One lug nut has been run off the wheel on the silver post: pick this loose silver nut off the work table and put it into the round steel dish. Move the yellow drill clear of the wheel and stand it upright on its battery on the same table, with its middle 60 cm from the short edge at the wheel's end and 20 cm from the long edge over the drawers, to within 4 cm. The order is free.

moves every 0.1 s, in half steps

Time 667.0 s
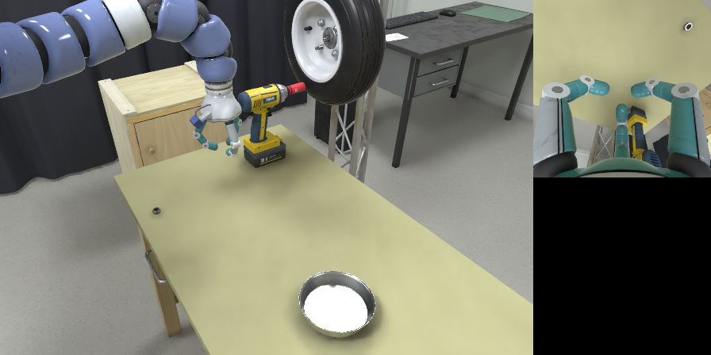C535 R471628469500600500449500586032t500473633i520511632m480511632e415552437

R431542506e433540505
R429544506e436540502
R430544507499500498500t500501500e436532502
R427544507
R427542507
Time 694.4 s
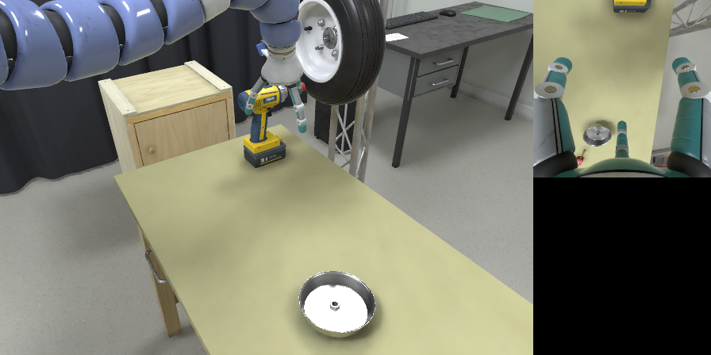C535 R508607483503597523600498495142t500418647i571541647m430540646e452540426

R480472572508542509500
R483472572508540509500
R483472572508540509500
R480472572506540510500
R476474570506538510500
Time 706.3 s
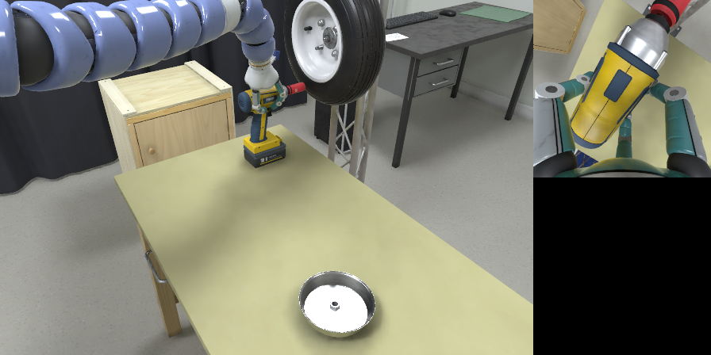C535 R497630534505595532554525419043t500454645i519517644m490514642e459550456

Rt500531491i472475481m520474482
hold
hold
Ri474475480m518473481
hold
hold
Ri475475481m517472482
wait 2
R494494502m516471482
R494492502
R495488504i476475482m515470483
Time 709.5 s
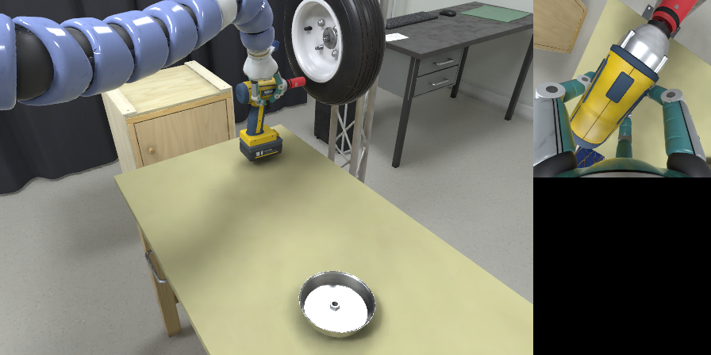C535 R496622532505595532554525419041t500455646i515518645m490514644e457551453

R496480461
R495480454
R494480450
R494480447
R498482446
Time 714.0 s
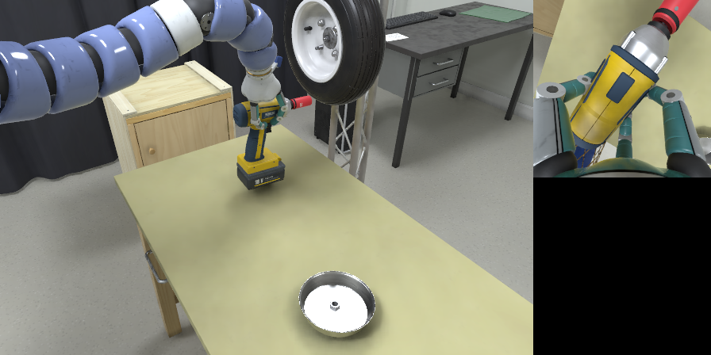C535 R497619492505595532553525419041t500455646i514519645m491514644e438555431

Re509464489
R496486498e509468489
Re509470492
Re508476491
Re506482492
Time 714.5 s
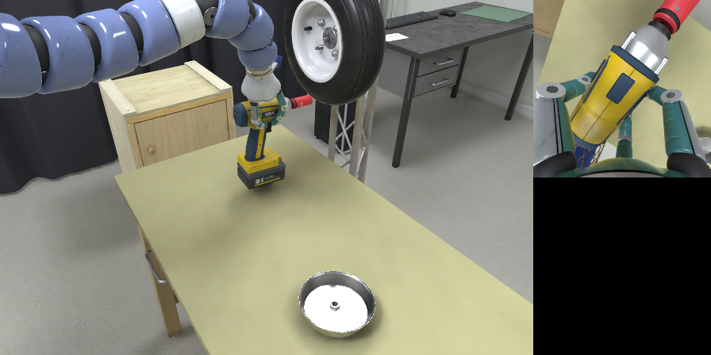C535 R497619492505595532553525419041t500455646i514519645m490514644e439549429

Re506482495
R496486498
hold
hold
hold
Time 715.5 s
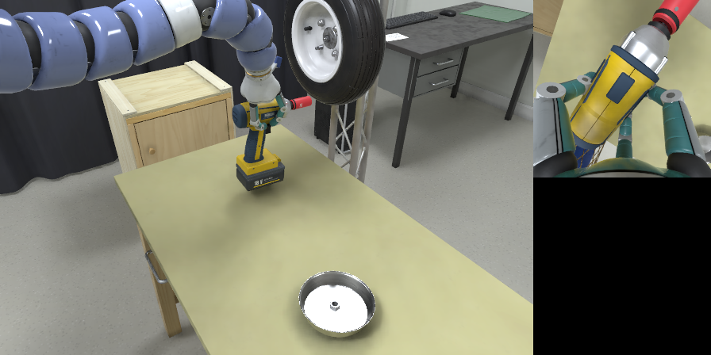C535 R496619489505594533554525419041t500455646i514519645m491514644e438548428

R498490457
R497490450
R496492446
R499490443
R500490442
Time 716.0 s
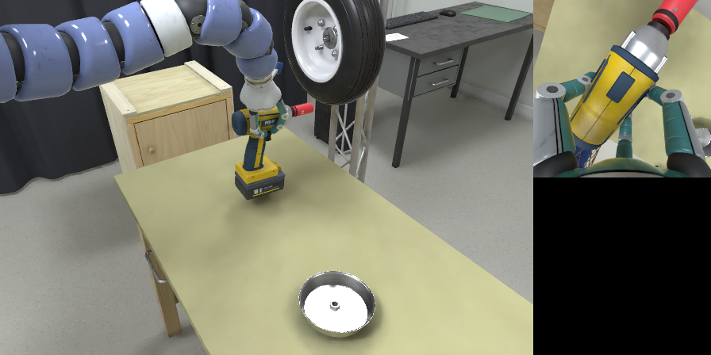C535 R497619479505594533554526420041t500455646i514519645m491515644e433552425

R499492440
R498490439
R498490439
R499490440
R502488443
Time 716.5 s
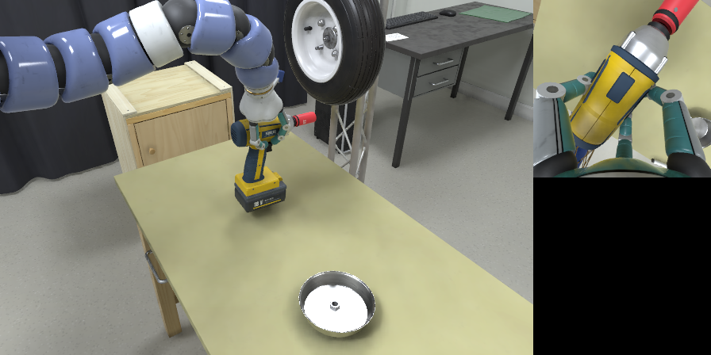C535 R497619466505594533554526420041t500455646i514519645m491515644e430555420

R499490443
R494492447
R494490447
R497490447
R497490447
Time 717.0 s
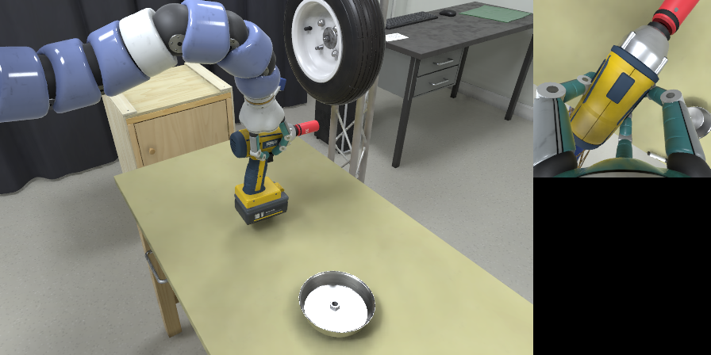C535 R497619454505594533554525420041t500455646i514519645m491515644e429557416

R498490446
R498490446
R500490448
R500492448
R498492446
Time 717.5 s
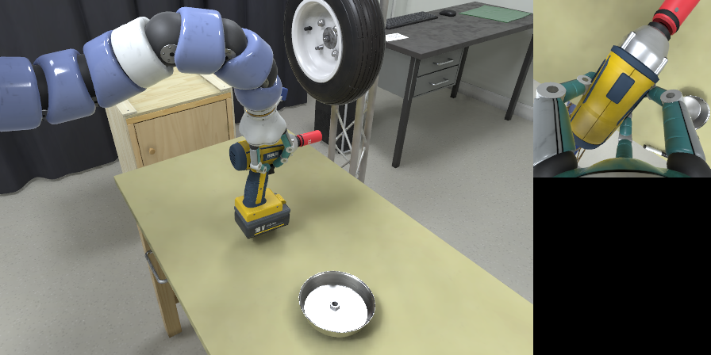C535 R497620443505594533554525419041t500455646i514519644m491515644e428560411

R497492444
R497490444
R497490444e505500475
R497490447e505500478
R497492447e504494483
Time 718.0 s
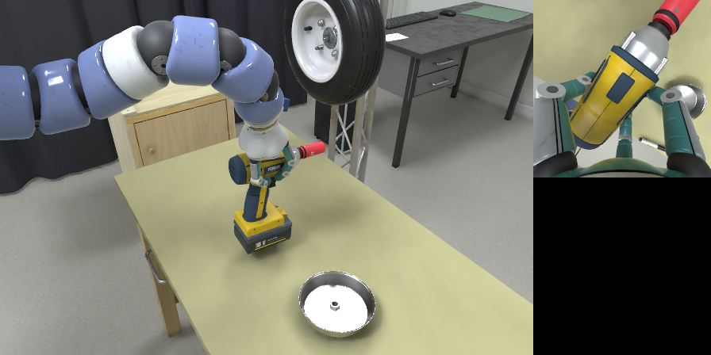C535 R497620431505594533554525419041t500455646i514519644m491515644e428561405

R498492446t500530491i476474479e507488486
R501490446e508482491
R501490446e508480491
R500494448e509480492
R498500449e508482491
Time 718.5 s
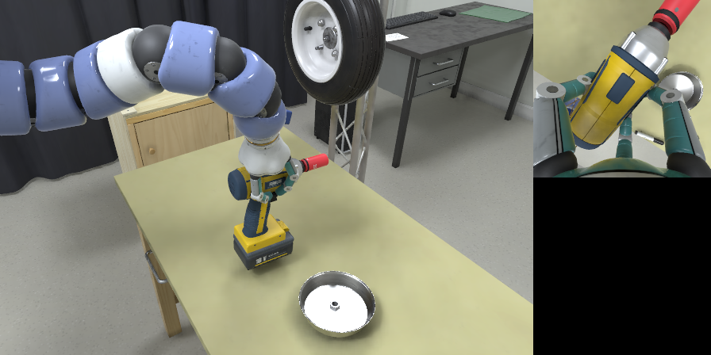C535 R498621419505594533554525419041t500455646i514519644m491515644e429559403

R498504457e508482493
R496506464e508486493
R497504471e508488493
R497500479501500502500e506488495
R498496483e507488496
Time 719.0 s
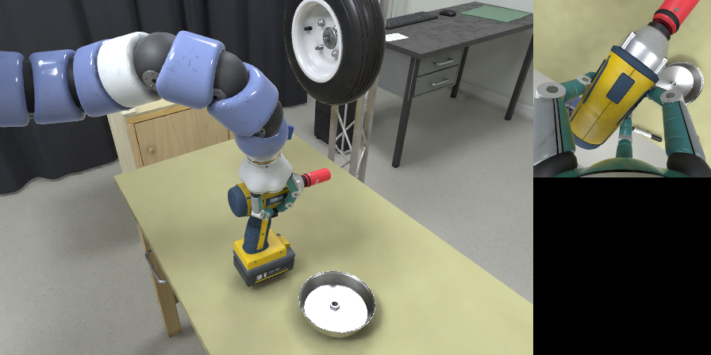C535 R498625412504594533554525419041t500455646i514519644m491515644e430557402

Re507490496
hold
hold
hold
hold
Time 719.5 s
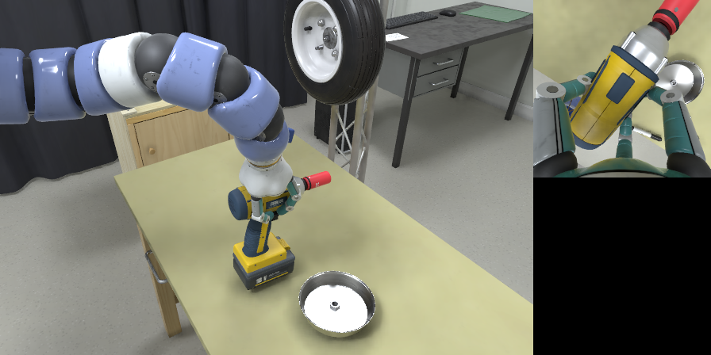C535 R498625411504594533553525419041t500455646i514519644m491515644e430556402

hold
hold
R497486500
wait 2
R497486500502500499500
R498488501500500497500
R497490503499500496500
R497492503498500494500
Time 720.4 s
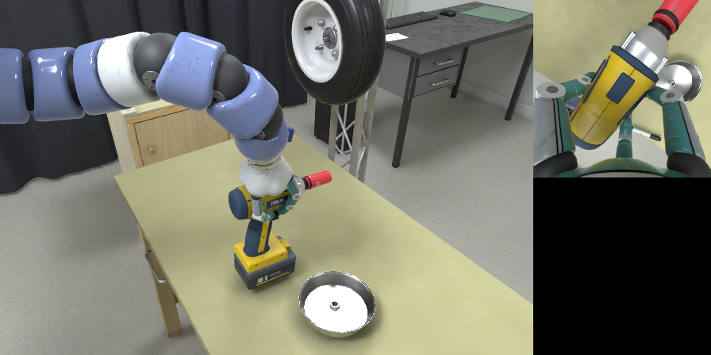C535 R498625411506595532554524419041t500455646i514519644m491515644e429556402

R497492503498500494500
R498492501498500494500
R498492501499500496500
R497492503498500494500
R497492503
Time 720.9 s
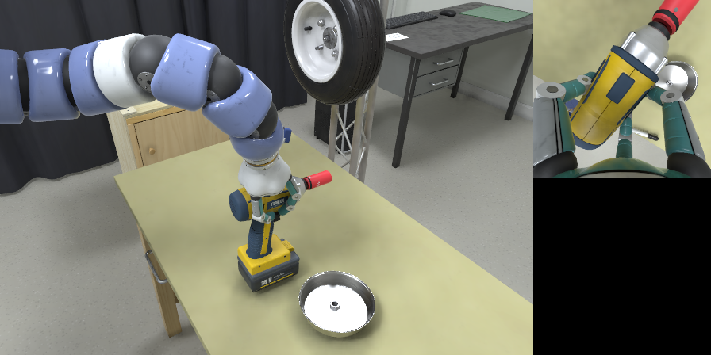C535 R499626411509595530555520419041t500455646i514519644m491514644e427557404

R497492503
R498492501
R499492498
R499492498
R499492498
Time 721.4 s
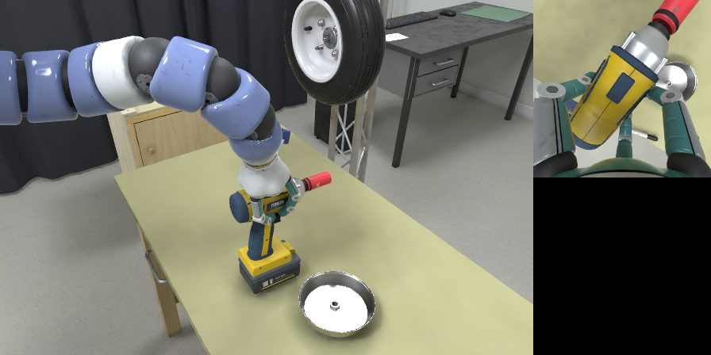C535 R499627412510595529555519419041t500455646i514519644m491514644e426558404

R499492498
hold
R497490497
R496490498
R496492498
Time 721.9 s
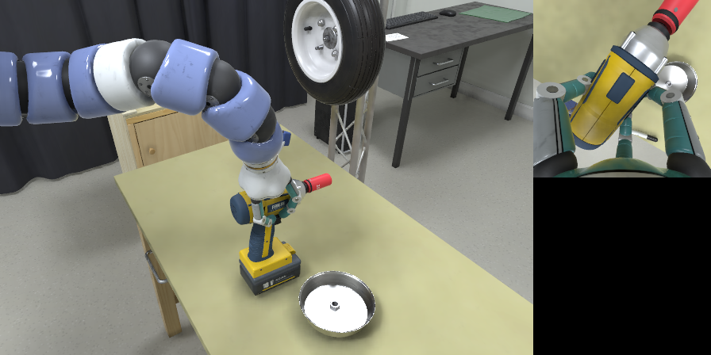C535 R499628412510595529555519419041t500455646i514519644m491514644e426559404

hold
R496490498
R496490498
hold
R496490501
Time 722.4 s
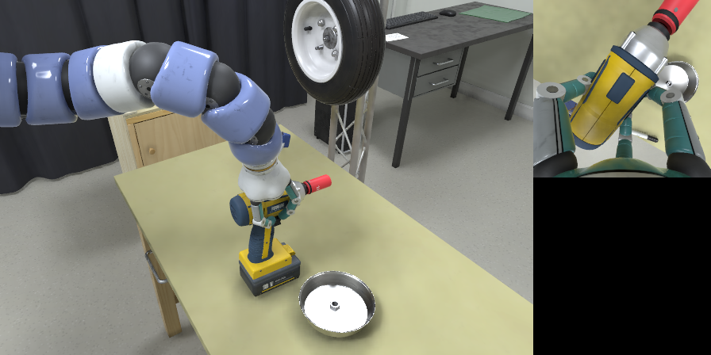C535 R499629412511595529555519418041t500455646i514519644m491514644e426559403

hold
R497492500
R497494500
R497494500
hold
R496496501
R497496500
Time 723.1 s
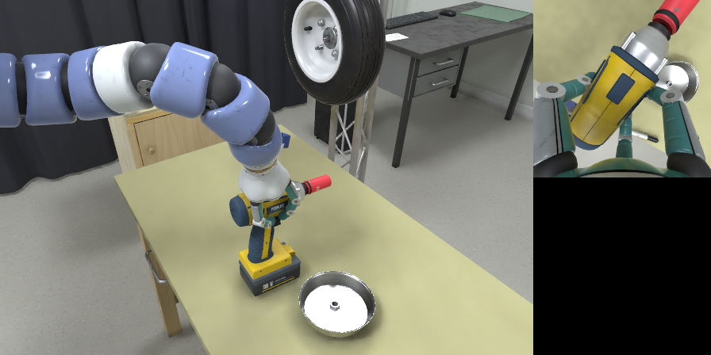C535 R499629411511595529555519419040t500455645i514519644m491514644e426559403

R497498500
R498498501
hold
R497500503
hold
R497488500
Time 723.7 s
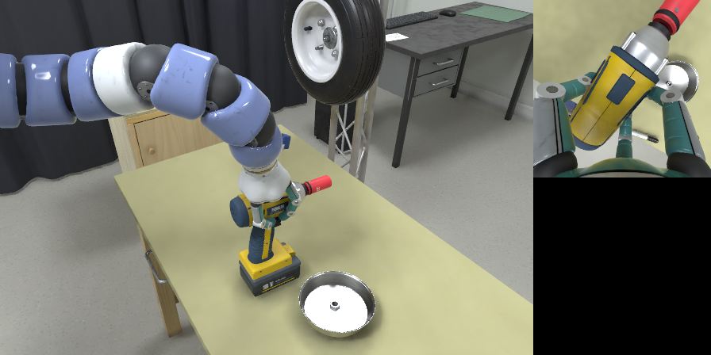C535 R499629411511595529555519419040t500456645i514519644m491514644e426559403

R497488503
hold
hold
hold
hold
R497490503
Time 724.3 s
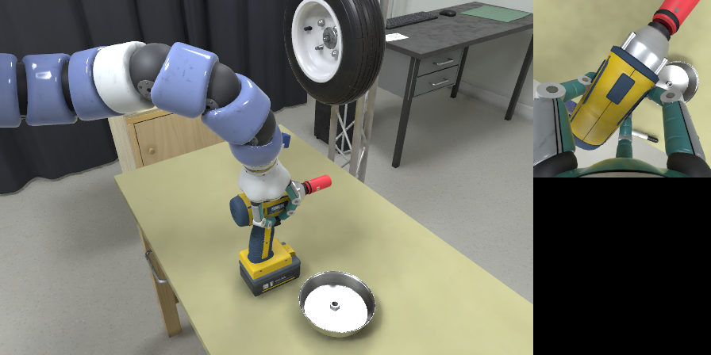C535 R499629412510595529555519419040t500456645i513519644m491514644e426559403

R497492503
R497494503
hold
R496496501
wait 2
R496498501
hold
R496500501
R496502501
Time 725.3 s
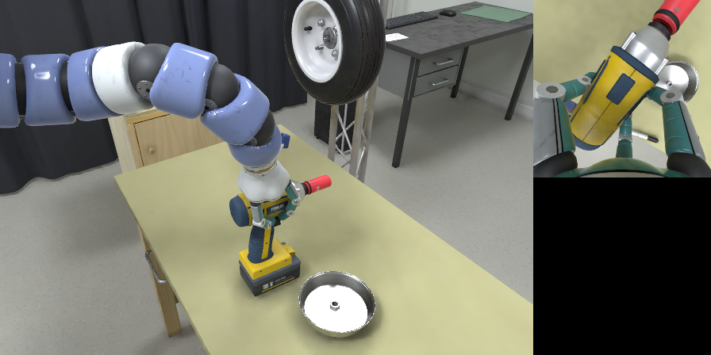C535 R499629411511595529555519418040t500456645i514519644m491514644e426559403

hold
hold
hold
R497488500
Ri476475480
hold
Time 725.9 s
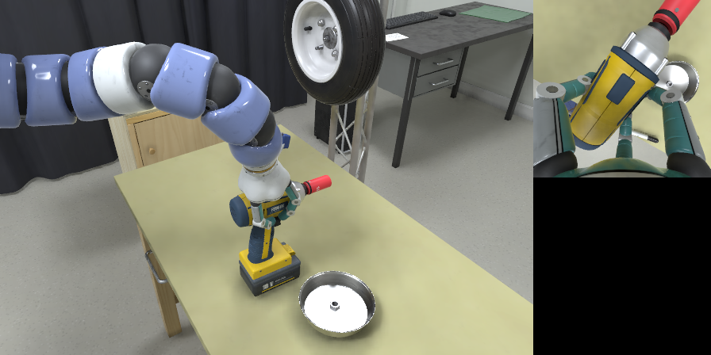C535 R499629411510595529555519419040t500456645i513519644m491514644e426559403

R497490500502500499500
R496486498
hold
hold
hold
R497498500500500500500t500521495i481483487m519485486
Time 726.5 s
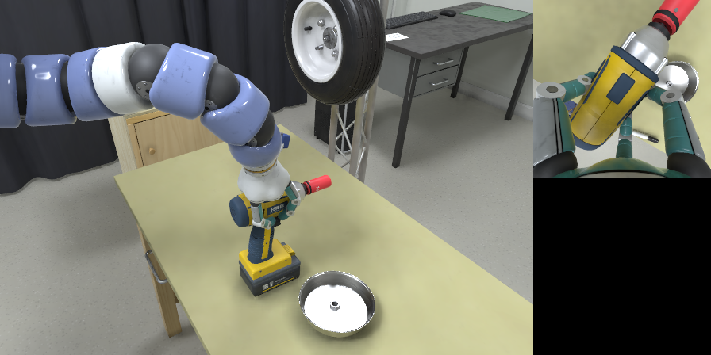C535 R499629411511595529555519419040t500456645i513519644m491514644e426559403

Rt500506499i494494497m506495497
Rt500499500i501500500m499500500
Rt500497500i503501500m497501500
Rt500495500i506502500m494502500
Rt500481501i528512501m468514501
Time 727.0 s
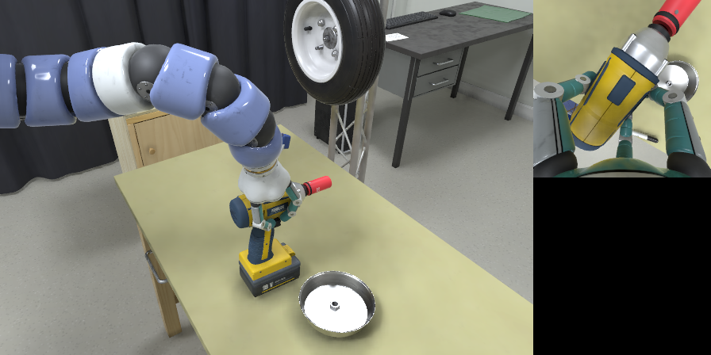C535 R499629411511595529555519419046t500453645i515522645m488517644e426559403

Rt500472501i545519499m450521499
Rt500470500i559521493m450521499
Rt500482500i535510499m469513500
Rt500493500i516504500m484507500
Rt500498500i500499503m494502501
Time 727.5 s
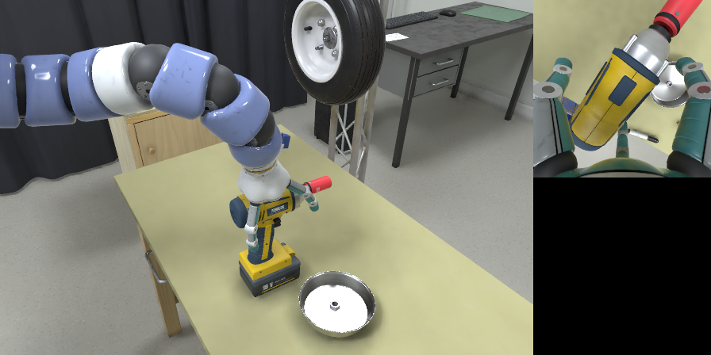C535 R499629411511595530555519419142t500418646i573543644m433540646e426559403

hold
hold
Rt500501500
Rt500501500
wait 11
R497498503
R498506504
R498512504499500498500
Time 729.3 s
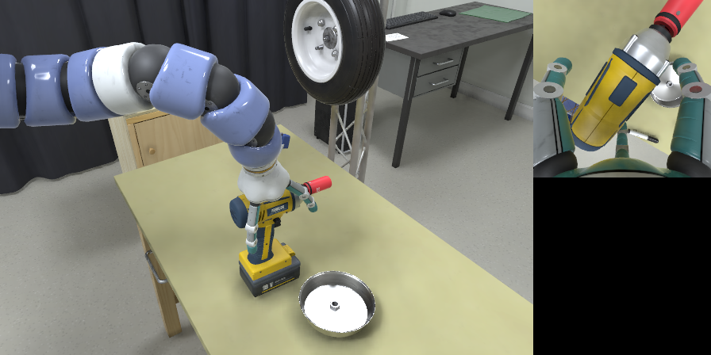C535 R499630411511595529555519419142t500418646i571541646m429541647e426560403

R498510501
R497504500
R499500498
hold
R499498498
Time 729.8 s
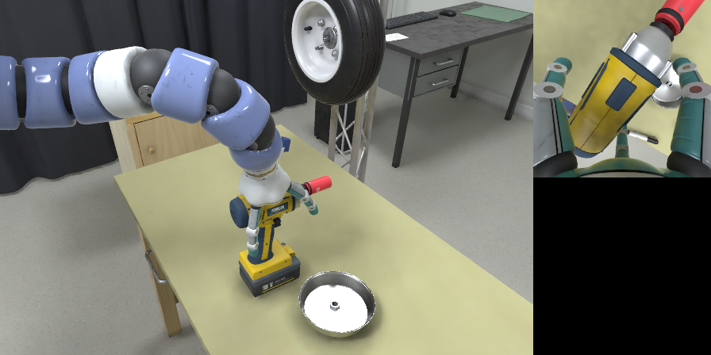C535 R499631411511595529555518419142t500418646i571541646m429541647e426560402

R499498498
hold
hold
R497498500
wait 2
R497492500
R497484500
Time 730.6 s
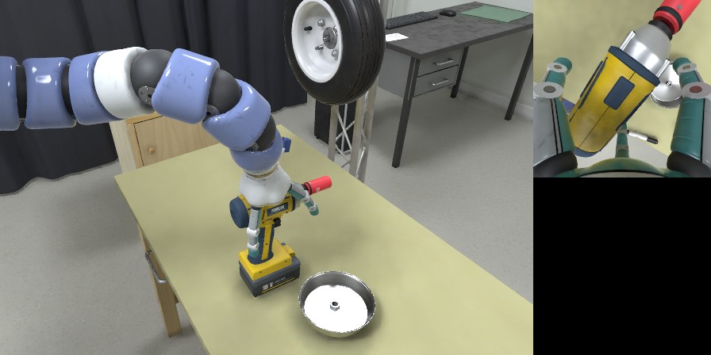C535 R499631411511595529555518419142t500418646i571541646m429541647e426560402

R497474500
R499466498
R502458496
R503450495e510466512
R503442495e516452518
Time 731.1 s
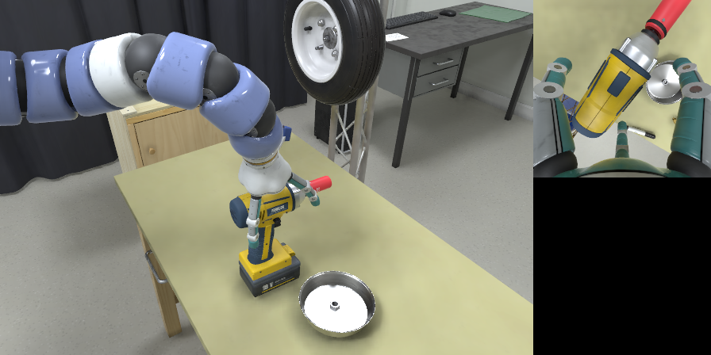C535 R500625410511595529555518419142t500418646i571541646m429541647e427557404

R505438493e519450516
R506436495
R509436498
R516436500
R525436502
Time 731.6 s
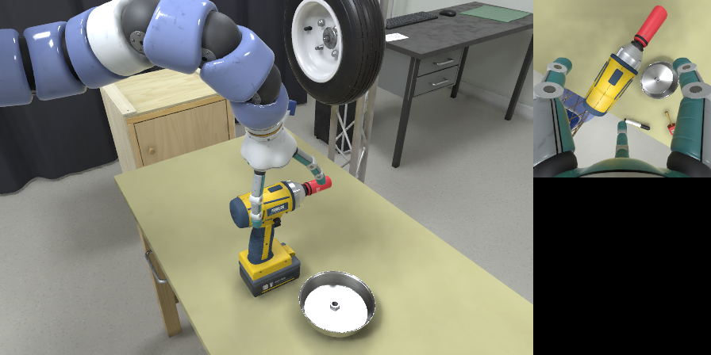C535 R502610409512595529555518419142t500418646i571541646m429541647e430548406

R534438503
R537442503
R537450503
R535456504
R532464507
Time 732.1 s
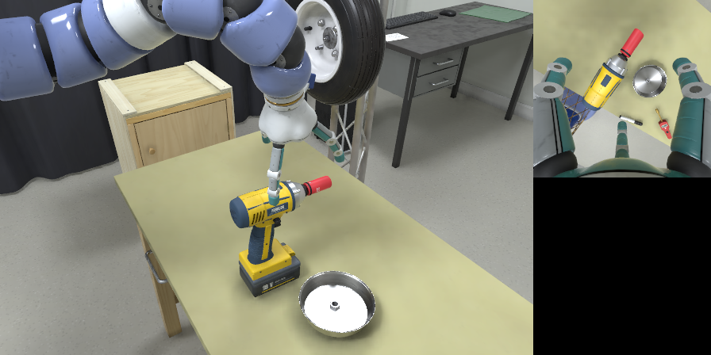C535 R510599410511595529555518418142t500418646i571541646m429541647e439541405

R526472506500500500500
R518480506
R512484505
R505488503
hold
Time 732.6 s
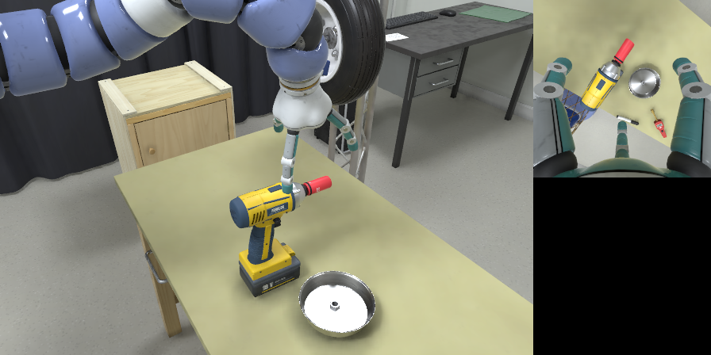C535 R515594411511595529555518418142t500418646i571541646m429541647e444538404

hold
hold
hold
hold
hold
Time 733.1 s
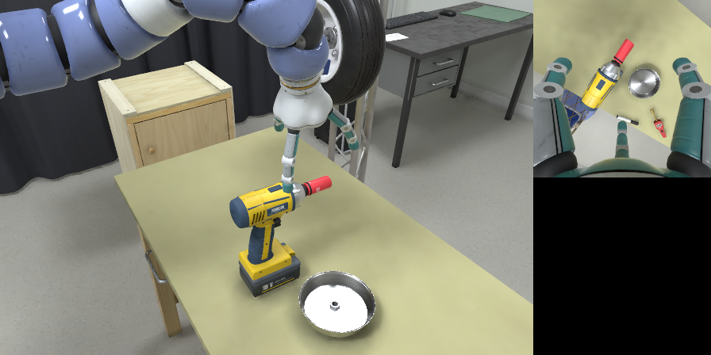C535 R515594411511595529555518418142t500418646i571541646m429541647e444538404

hold
hold
hold
hold
hold
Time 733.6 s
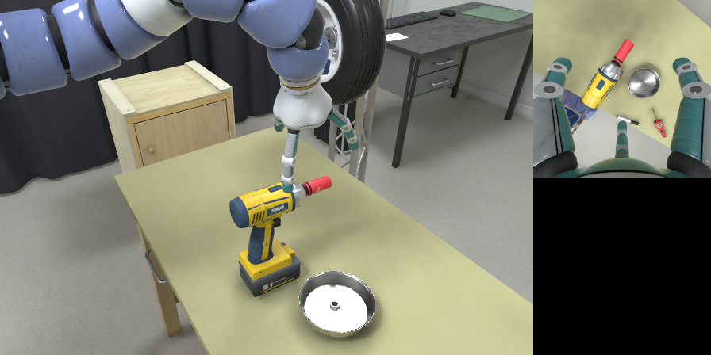C535 R515594411511595529555518418142t500418646i571541646m429541647e444538404

done
